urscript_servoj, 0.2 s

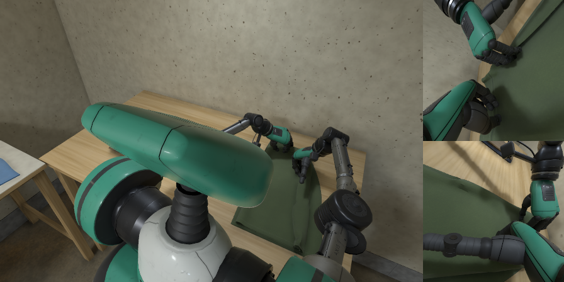R joints 92 3 -74 28 95 -75 -61, 664 -32 17, -3 -18 -98, 14 97 -18, 44, tips 114 -9 59, 21 50 123, 5 50 122, -12 50 118, -25 52 107. L joints 74 17 -45 50 69 -53 -58, 748 96 19, 37 3 -93, -40 91 -13, 14, tips 14 -33 124, 21 -61 126, 4 -61 126, -13 -62 122, -28 -64 109. Torso joints 178. Base. Camera -101 -194 762, 61 48 -63, 61 -79 -1
servoj([1.6064, 0.0508, -1.2865, 0.4855, 1.6534, -1.3091, -1.0676]) # right
rq_move(139) # right
set_thumb([0.114, -0.009, 0.059]) # right
set_index([0.021, 0.050, 0.123]) # right
set_middle([0.005, 0.050, 0.122]) # right
set_ring([-0.012, 0.050, 0.118]) # right
set_little([-0.025, 0.052, 0.107]) # right
servoj([1.2927, 0.2892, -0.7927, 0.8804, 1.2000, -0.9271, -1.0099]) # left
rq_move(219) # left
set_thumb([0.014, -0.033, 0.124]) # left
set_index([0.021, -0.061, 0.126]) # left
set_middle([0.004, -0.061, 0.126]) # left
set_ring([-0.013, -0.062, 0.122]) # left
set_little([-0.028, -0.064, 0.109]) # left
set_torso([0.178])
set_base([0.000, 0.000, 0.0000])

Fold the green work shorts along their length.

servoj([1.6007, 0.0796, -1.2835, 0.5202, 1.6509, -1.3130, -1.0611]) # right
rq_move(138) # right
set_index([0.021, 0.049, 0.123]) # right
set_middle([0.004, 0.051, 0.122]) # right
servoj([1.2911, 0.2865, -0.7922, 0.8729, 1.2025, -0.9249, -1.0156]) # left
rq_move(212) # left
set_thumb([0.017, -0.030, 0.124]) # left
set_base([0.000, 0.000, 0.0004])
